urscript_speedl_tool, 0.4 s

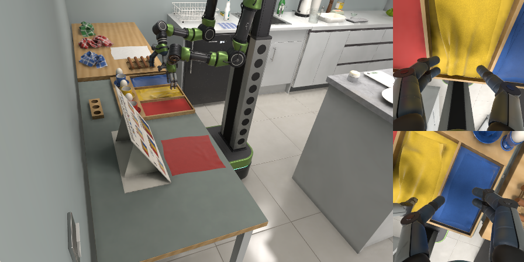R -200 756 1679, -31 93 -20, -76 -11 64, 51, tips 0 -35 146, 12 34 147, -12 34 147. L -96 810 1566, 1 100 -2, -39 2 92, 69, tips 0 43 145, 12 -42 147, -12 -42 146. Base. Camera 1685, 5 60 80, 100 -8 0

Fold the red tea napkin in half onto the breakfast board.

speedl(in_tool([-0.108, -0.126, -0.029, -0.02, -0.38, 0.47]), a=5) # right
rq_move(144) # right
set_thumb([0.000, 0.000, 0.000]) # right
set_index([0.000, 0.000, 0.000]) # right
set_middle([0.000, 0.004, 0.000]) # right
speedl(in_tool([0.084, 0.004, -0.038, -0.03, 0.00, 0.08]), a=5) # left
rq_move(126) # left
set_thumb([0.000, -0.009, 0.000]) # left
set_index([0.000, 0.005, 0.000]) # left
set_middle([0.000, 0.005, 0.000]) # left
set_base([0.000, 0.000, 0.000])
